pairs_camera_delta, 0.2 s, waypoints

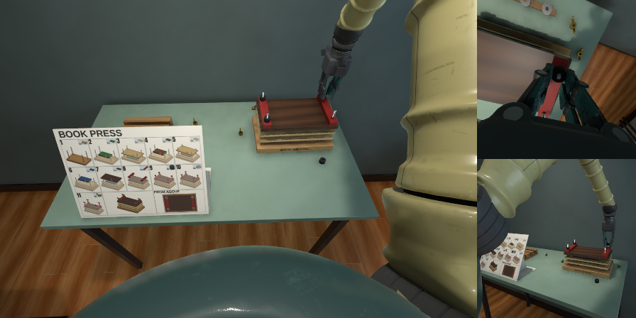R 342 -261 894, 0 62 79, 100 -5 4, 23. Head -14 52. Camera 722, 0 -62 -78

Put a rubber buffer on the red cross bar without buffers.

position x=-1 y=+4 z=+4 rotation rx=+0.2 ry=+0.0 rz=+0.0 grip=-22
